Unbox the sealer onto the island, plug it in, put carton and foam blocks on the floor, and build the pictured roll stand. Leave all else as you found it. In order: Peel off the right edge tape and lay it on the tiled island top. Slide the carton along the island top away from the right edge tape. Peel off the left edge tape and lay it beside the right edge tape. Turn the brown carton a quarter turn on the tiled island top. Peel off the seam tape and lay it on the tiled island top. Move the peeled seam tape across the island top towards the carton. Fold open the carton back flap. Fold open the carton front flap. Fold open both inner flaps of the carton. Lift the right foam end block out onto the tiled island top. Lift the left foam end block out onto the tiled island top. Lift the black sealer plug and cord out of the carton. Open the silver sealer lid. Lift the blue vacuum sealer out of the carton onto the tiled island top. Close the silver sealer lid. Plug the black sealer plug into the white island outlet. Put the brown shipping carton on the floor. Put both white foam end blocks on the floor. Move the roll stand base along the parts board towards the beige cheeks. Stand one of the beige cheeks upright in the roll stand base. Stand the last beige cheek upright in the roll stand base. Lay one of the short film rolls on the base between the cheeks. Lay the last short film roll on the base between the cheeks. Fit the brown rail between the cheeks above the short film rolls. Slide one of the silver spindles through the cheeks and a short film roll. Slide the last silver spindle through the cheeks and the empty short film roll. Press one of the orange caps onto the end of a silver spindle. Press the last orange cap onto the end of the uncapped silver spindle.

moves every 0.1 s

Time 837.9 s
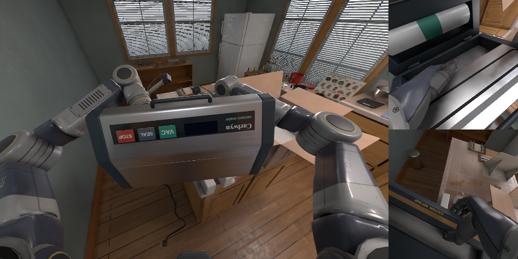C541 R510603373476592467489531594053t516509624i523577626m504578626r487578622l473575609e582557308 L485559305545489411474403498000t564404579i524420605m505416611r487421606l458436590e398563301 E500541

B510554456
B509549460
B507543464
B506537469
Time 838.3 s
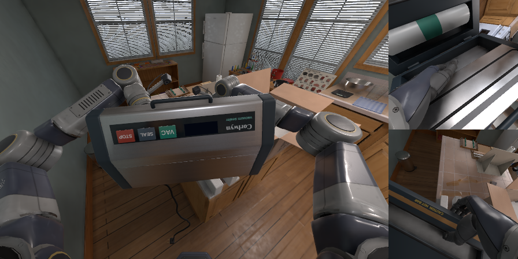C541 R511603373477592467489531594053t516509624i523577626m504578626r487578622l473575609e585557308 L485559305545489411474404498000t564404579i524420605m505416611r487421606l458436590e401563298 E500541

B505530475
B504523482
B502515488
B501506494
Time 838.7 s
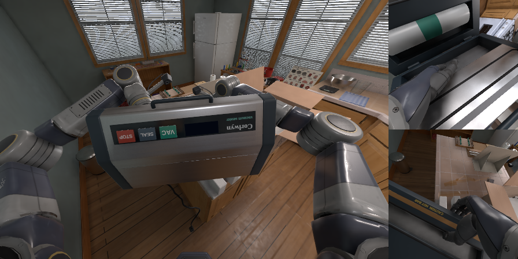C541 R511603372477592467489531594053t516509624i523577626m504578626r487578622l473575609e585557308 L486559305545489411474404498000t564404579i524420605m505416611r487421606l458436590e400563298 E500541

Lr499496502 B501504496
Ll504512494 B502508493
B504516486
B507524480
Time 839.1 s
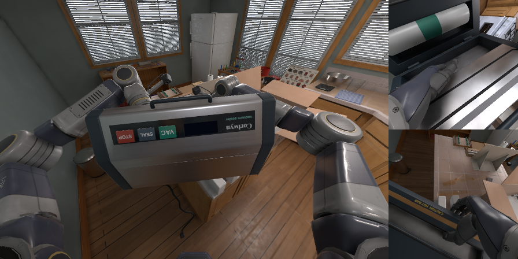C541 R510603373476591467488531594053t516509624i523577626m504578626r487578622l473575609e581557309 L485559305545490411474403498000t564404579i524420605m505416611r487421606l457436590e397563299 E500541

B509531475
B510537470
B512543465
B514548460
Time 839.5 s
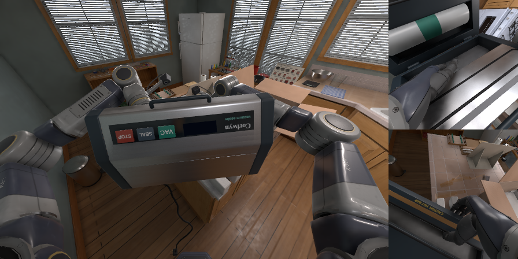C541 R510603373477591467488531594053t516509624i523577626m504578626r487578622l473575609e583557309 L485559305545489411474404498000t564404579i524420605m505416611r486421606l457436590e399563298 E500541

Lr500497503 B515551456
B516554453
B518558451
B519560449
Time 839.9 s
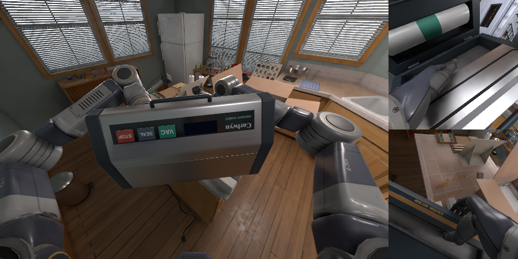C541 R510603373476591467489531594053t516509624i523577626m504578626r487578622l473575609e582557309 L485559305545490411474403498000t564404579i524420605m505416611r487422606l458436590e399563299 E500541

B519561448
B519562447
B519562448
B518560449
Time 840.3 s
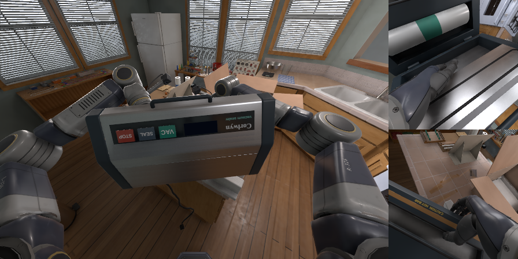C541 R510603373477591467489531594053t516509624i523577626m504578626r487578622l473575609e584557309 L485559305545489411474403498000t564404579i524420605m505416611r487422606l458436590e400563298 E500541

B517558451
B517555453
B516551456
B514547460
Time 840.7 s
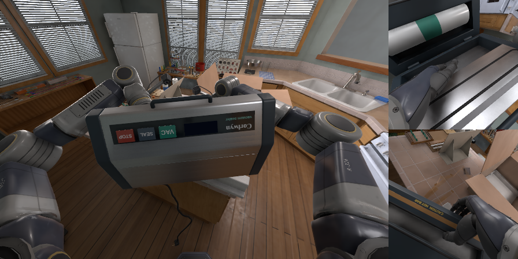C541 R511603373477592467489531594053t516509624i523577626m504578626r487578622l473575609e583557308 L485559305545489411474403498000t564404579i524420605m505416611r487422606l458436590e399563301 E500541

B512542464
B510536469
Lr499496502 B508530475
B506524481
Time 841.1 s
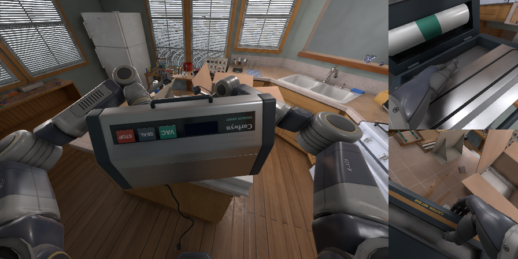C542 R511604372477591467489531594053t516509624i523577626m504578626r487578622l473575609e584557307 L485559305545489411474403498000t564404579i524420605m505416611r487421606l458436590e400563299 E500541

B504517486
Lr499497502 B502509492
B501504497
B501505499
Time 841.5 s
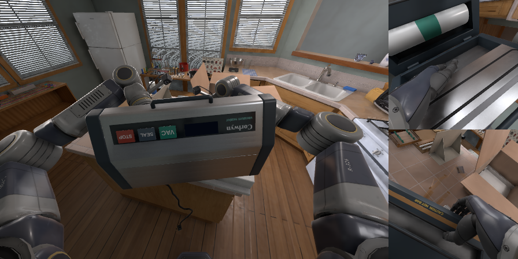C541 R511603372477592467489531594053t516509624i523577626m504578626r487578622l473575609e585557308 L485559305545489411474404498000t564404579i524420605m505416611r486421606l457436590e400563298 E500541

B503510497
B504517495
Lr500497503 B505525494
B507531493
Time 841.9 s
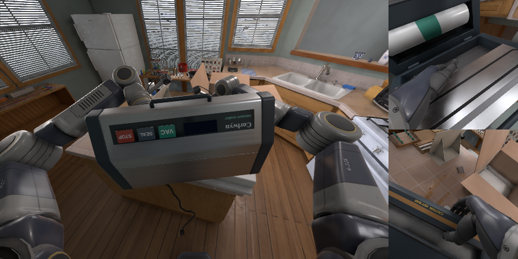C541 R510603373476591467489531594053t516509624i523577626m504578626r487578622l473575609e581557309 L485559305545489411474403498000t564404579i524420605m505416611r487422606l457436590e397563298 E500541

B509536491
Ll504512495 B510541489
B510546488
B511549487
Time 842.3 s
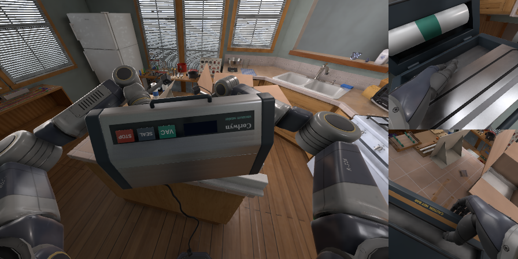C541 R510603373477591467489531594053t516509624i523577626m504578626r487578622l473575609e583557308 L485559305545489411474404499000t564404579i524420605m505416611r487422606l458436590e399563298 E500541

B512553486
B513557485
B514559485
B515561485
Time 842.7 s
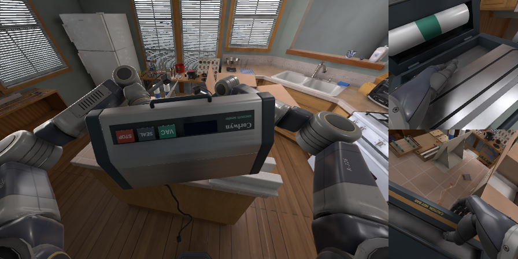C541 R510603373477591467489531594053t516509624i523577626m504578626r487578622l473575609e582557309 L485559305545489411474403498000t564404579i524420605m505416611r487422606l457436590e399563299 E500541

B515563484
B515564483
B515564483
B515563484
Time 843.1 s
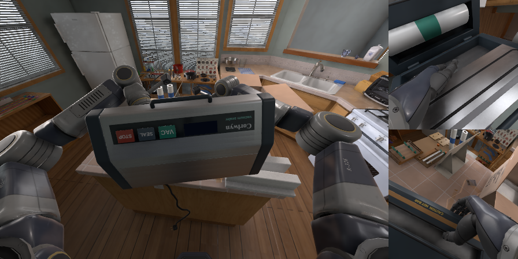C541 R510603373477592467489531594053t516509624i523577626m504578626r487578622l473575609e584557308 L485559305545489411474403499000t564404579i524420605m505416611r487422606l457436590e400563298 E500541

B514561484
B514559485
B514557485
B513555486
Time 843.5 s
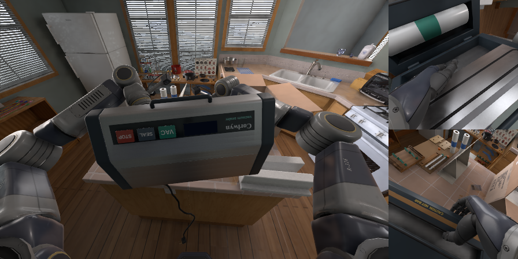C541 R510603373477592467489531594053t516509624i523577626m504578626r487578622l473575609e581557309 L485559305545489411474403498000t564404579i524420605m505416611r487422606l457436590e397563300 E500541

B511551487
B510546488
B510541489
Lr500497502 B509537490
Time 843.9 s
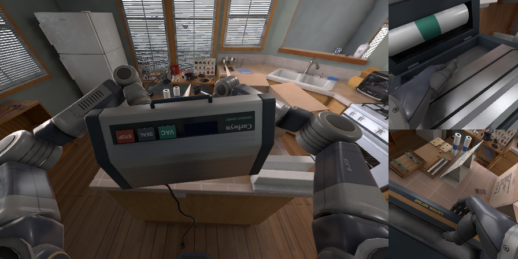C542 R511603372477592467489531594053t516509624i523577626m504578626r487578622l473575609e583557308 L485559305545489411474404499000t564404579i524420605m505416611r487421606l457436590e399563299 E500541

B507531492
B505525494
B504519495
B503513496
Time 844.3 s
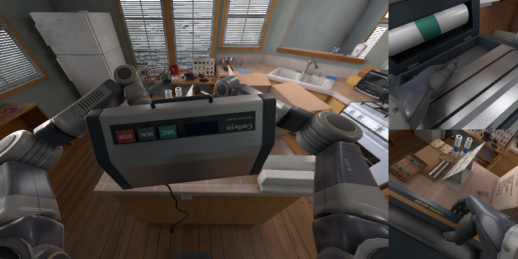C542 R511603372477592467489531594053t516509624i523577626m504578626r487578622l473575609e585557308 L485559305545489411474404499000t564404579i524420605m505416611r487421606l458436590e401563298 E500541

Lr499497502 B502506498
B503505498
B510513495
B519525489
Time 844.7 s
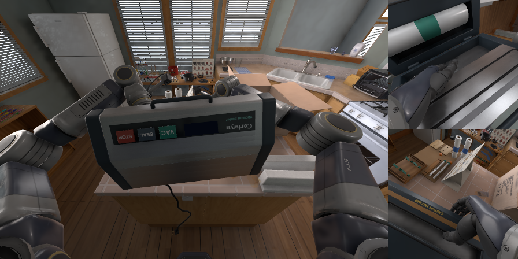C541 R510603373476592467488531594053t516509624i523577626m504578626r487578622l473575609e582557310 L485558305545490411474403498000t564404579i524420605m505416611r487421606l457436590e398563300 E500541

B528535485
B533541483
B534544483
B531541483
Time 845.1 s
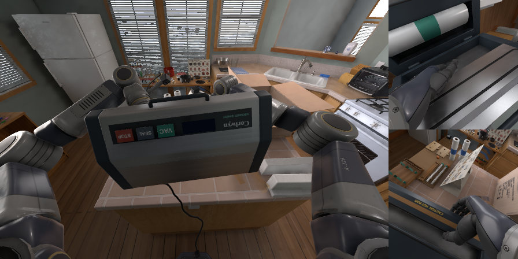C541 R510604373477591466488532594053t516509624i523577626m504578626r487578622l473575609e582557309 L484559306545489411473404499000t564404579i524420605m505416611r487421606l457436590e399563298 E500541

Lr500497502 B526534485
B518523489
Li499499499 B508511495
hold
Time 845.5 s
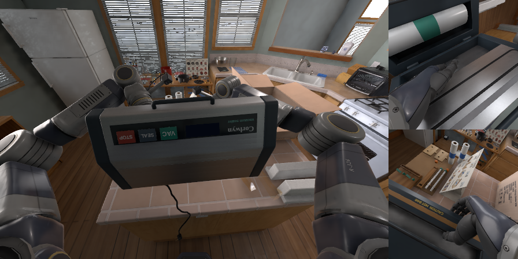C542 R512604371477592467489531594053t516509624i523577626m504578626r487578622l473575609e588556305 L486559304545489411474404499000t564404579i523420605m505416611r487421606l457436590e403562296 E500541

hold
hold
hold
hold
